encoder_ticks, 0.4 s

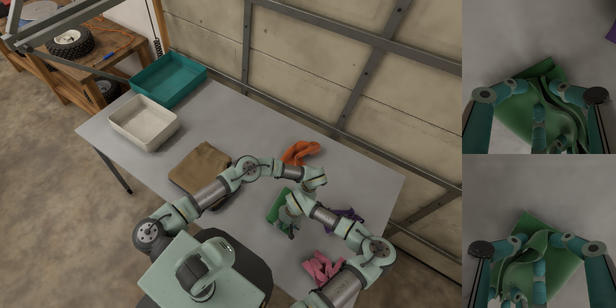R joints 91 25 -105 109 -120 88 149, 446 -72 858, 0 4 -100, 0 100 4, 33, tips 0 -25 147, 21 12 146, -21 12 146. L joints 93 -10 -117 49 -96 87 -59, 574 -73 858, 0 4 -100, 0 -100 -4, 33, tips 0 24 147, 21 -12 147, -21 -13 147. Torso joints 347. Base. Camera 1 -114 1959, 45 33 -83, 59 -81 0
3079,2330,853,3288,678,3047,3745,33,0,-25,147,21,12,146,-21,12,146,3104,1930,718,2609,957,3036,1372,33,0,24,147,21,-12,147,-21,-13,147,347,0,0,2048

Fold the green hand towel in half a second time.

3113,2304,796,3276,667,3111,3728,34,0,-25,147,21,13,146,-21,13,147,3078,1955,776,2628,974,2956,1398,33,0,25,147,21,-12,147,-21,-12,147,347,0,0,2048
